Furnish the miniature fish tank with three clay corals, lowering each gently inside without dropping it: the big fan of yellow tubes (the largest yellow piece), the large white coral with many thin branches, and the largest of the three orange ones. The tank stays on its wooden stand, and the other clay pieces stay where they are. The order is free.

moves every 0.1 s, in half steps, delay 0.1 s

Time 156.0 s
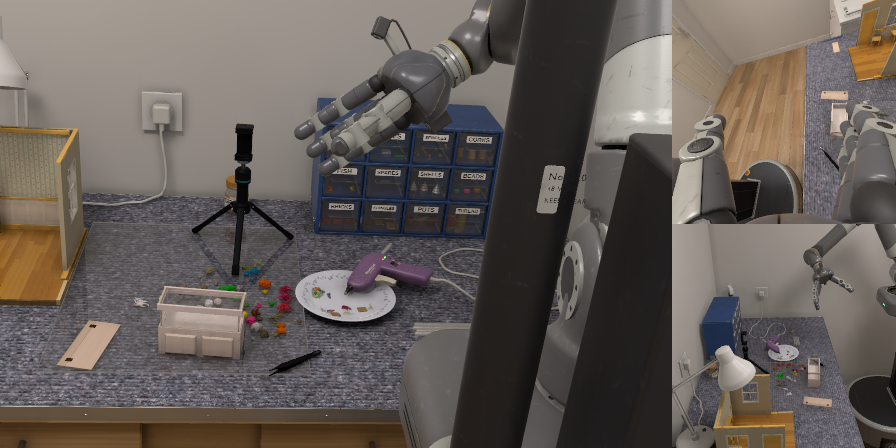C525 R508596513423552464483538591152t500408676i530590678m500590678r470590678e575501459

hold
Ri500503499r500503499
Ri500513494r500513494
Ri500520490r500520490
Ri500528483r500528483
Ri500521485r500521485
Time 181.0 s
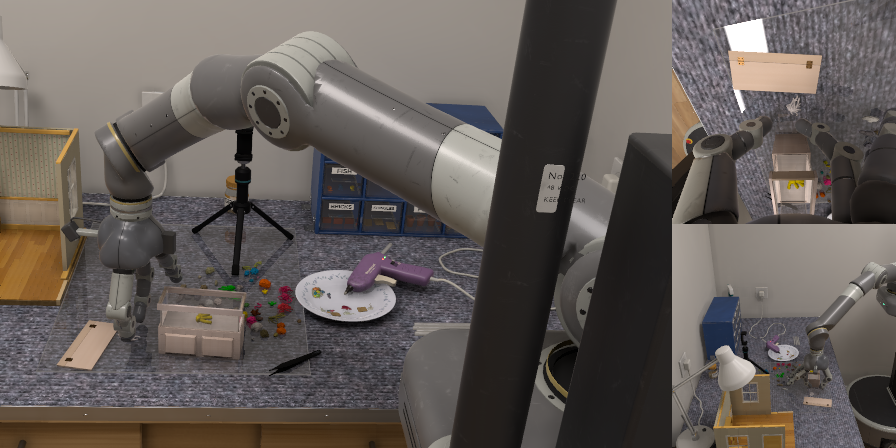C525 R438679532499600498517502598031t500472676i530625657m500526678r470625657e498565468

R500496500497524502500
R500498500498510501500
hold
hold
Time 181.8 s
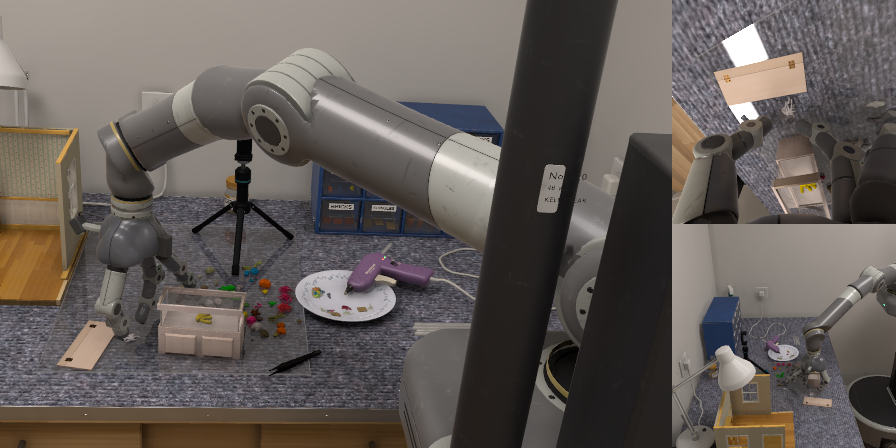C525 R436682535499600496536504593031t500472676i530625657m500526678r470625657e499573471

R496526512
R499520506
hold
R499504498500500500500
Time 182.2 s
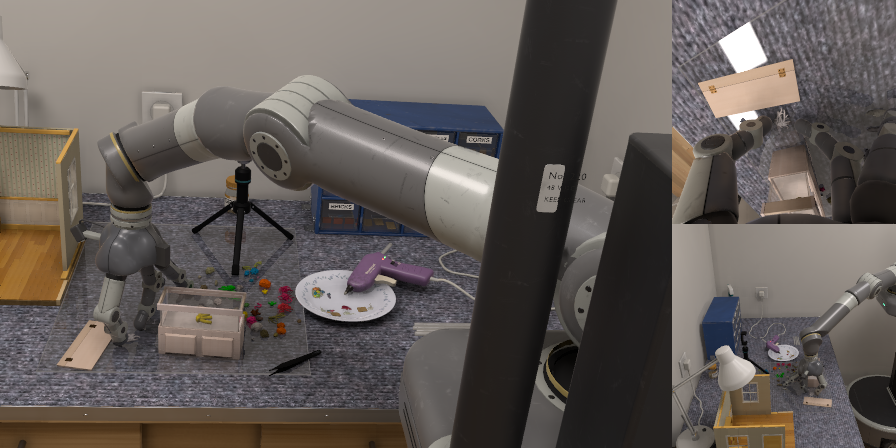C525 R436685537498600496538504592030t500472676i530625657m500525678r470625657e499578472

hold
hold
Rt500504500m500497501
Rt500505500m500496500
Rt500505500m500495500
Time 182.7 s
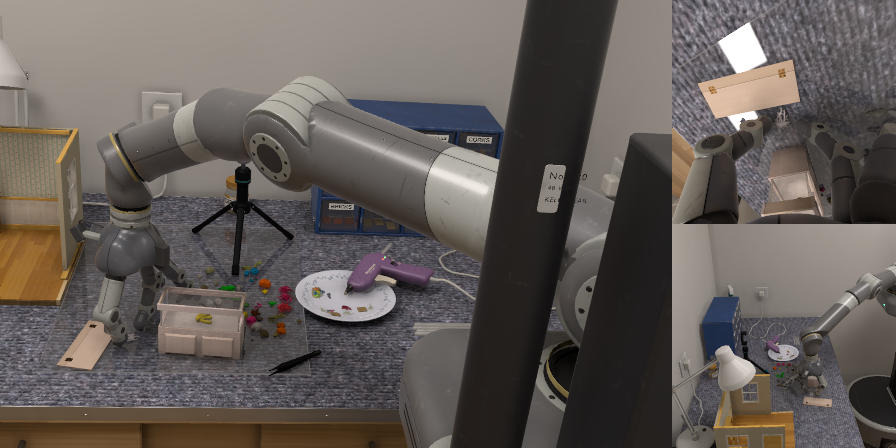C525 R436685537498600497538504592027t500473676i530625657m500524678r470625657e499579472

Rt500505500m500495500
Rt500505500m500496500
Rt500505500m500496500
Rt500505500m500496500
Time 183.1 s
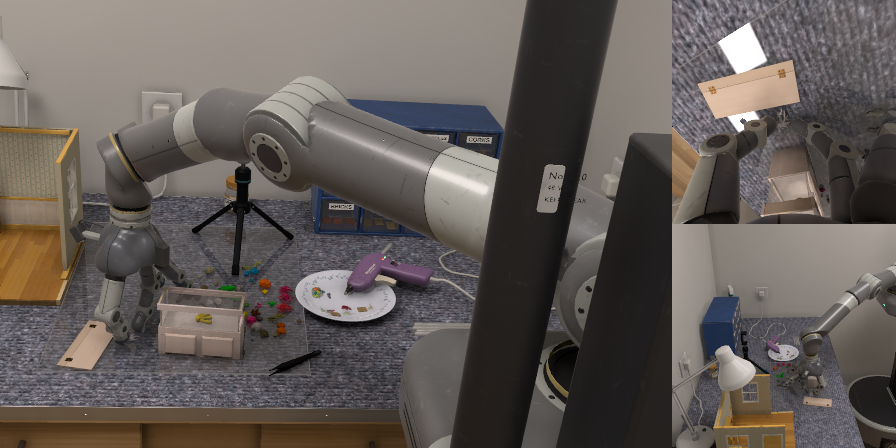C525 R436685537498600497538504592016t500479676i530625657m500519678r470625657e499579472

Rt500505500m500496500
Rt500505500m500496501
Rt500505500m500496501
Rt500505500m500496500
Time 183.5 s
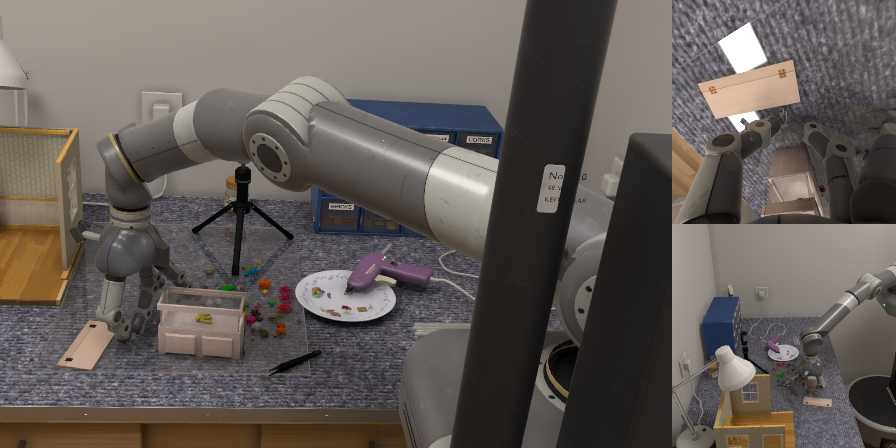C525 R436685537498600496538504592007t500484676i530625657m500514678r470625657e499579472

Rt500499500m500495500
Rm500494500
Rt500498500
Rt500503499i500499500m500497498
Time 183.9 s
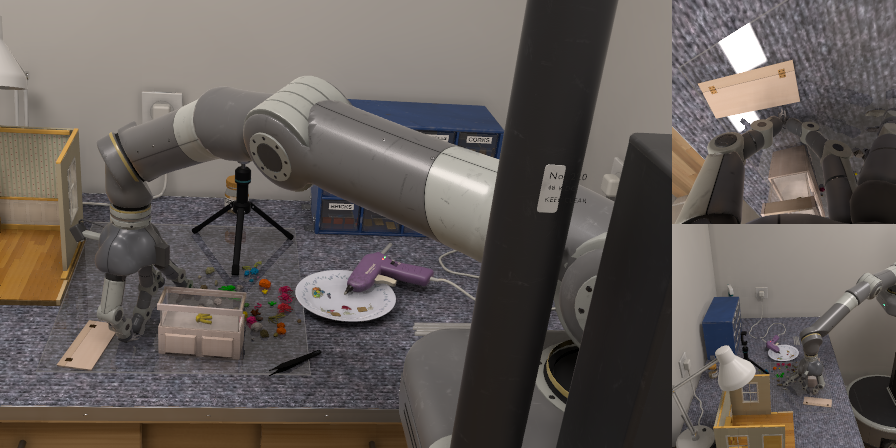C525 R436685537498600496538504592004t500484676i530625657m500511679r470625657e499578472

Rt500506498i500496503m500495497r500495504
Ri500493506r500493506
Rr500493506
Ri500493505r500492506
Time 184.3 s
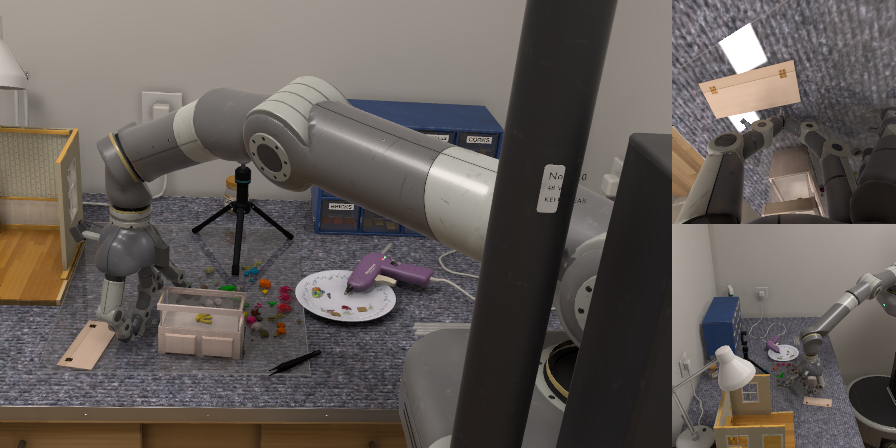C525 R435685537498600496538504592001t500486675i530621660m500511678r470621660e499579472

Ri500493506r500492506
R502498499i500493505
R502492499i500494504r500495503
R500482500i500499500
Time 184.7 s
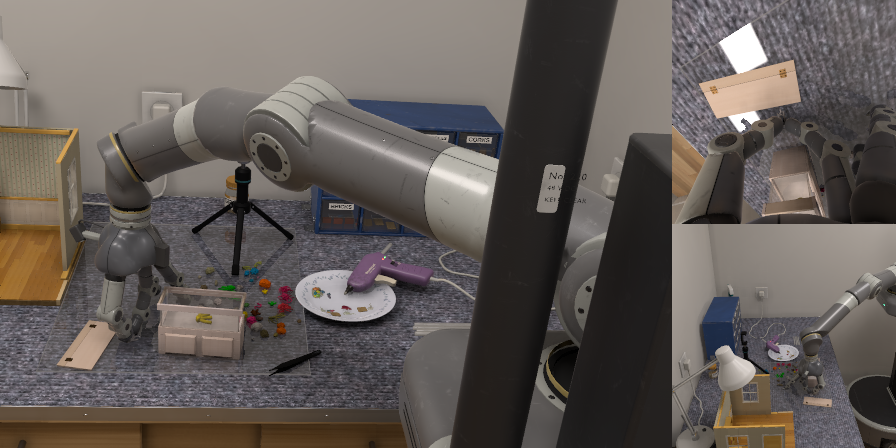C525 R436685537498600496538504592000t500487675i530612667m500511678r470612667e499578472

R498472501i500499501
R500472500
R502482499
R501490502i500500499
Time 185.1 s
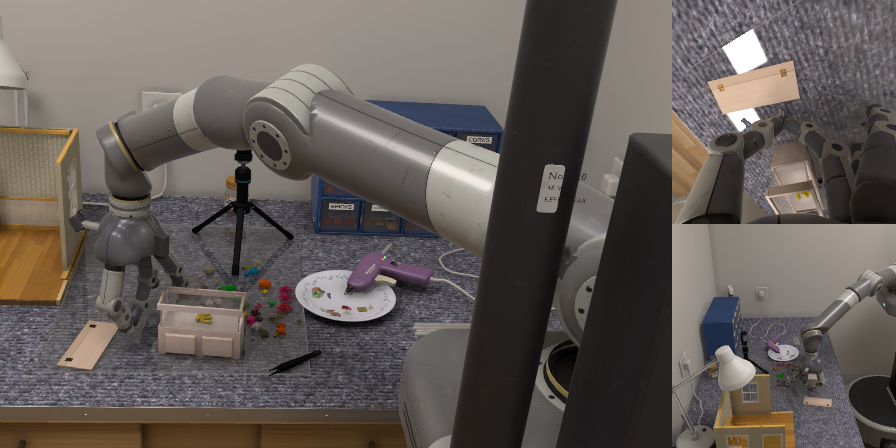C525 R436680537498600496538504592000t500487675i530610668m500511678r470609668e499574472

hold
R500500500
Ri500499501
R500498500
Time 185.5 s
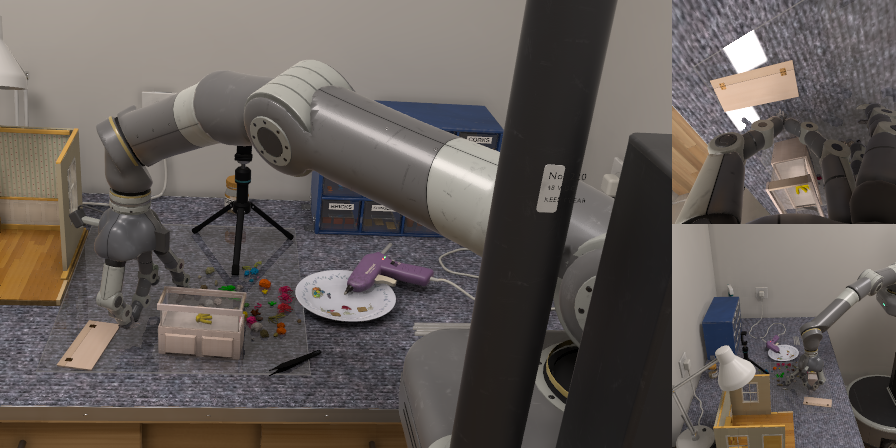C525 R436679537498600496538504592000t500487675i530610667m500511678r470609668e499574472

R502492499500502500500
R502482499500506500500
R504468500500512500500
R511456498501516497500
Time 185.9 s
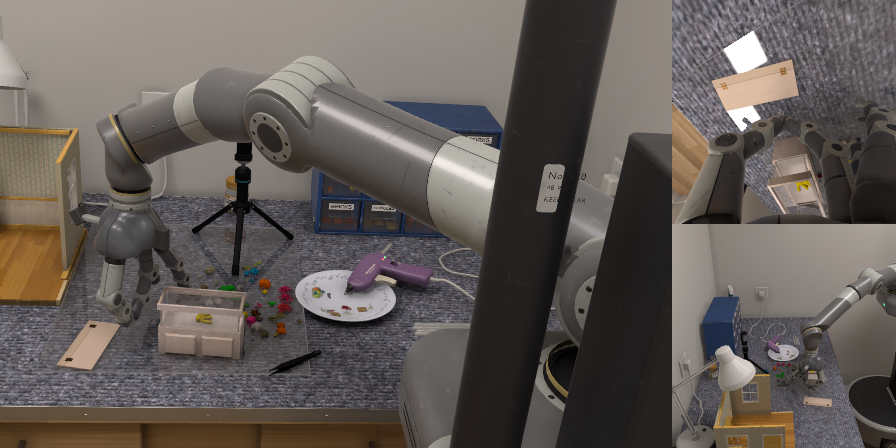C525 R436678537498600496540504592000t500487675i530609669m500511678r470609668e499572471

R518446498501522497500
R522442498501528497500
R527440497501532497500
R528444496499534498500
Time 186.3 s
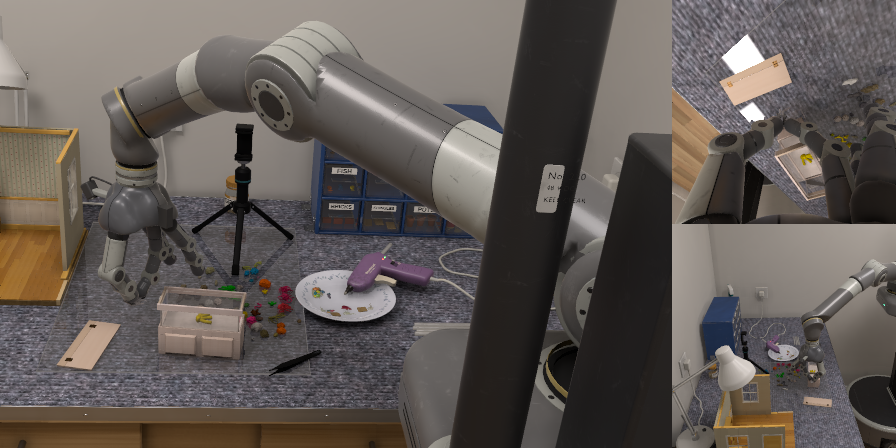C525 R440665536499600497557503582000t500487675i530609669m500511678r470609668e500558467

R531448497500534500500
R531454497501532497500
R531460497501532497500
R531466497499532498500
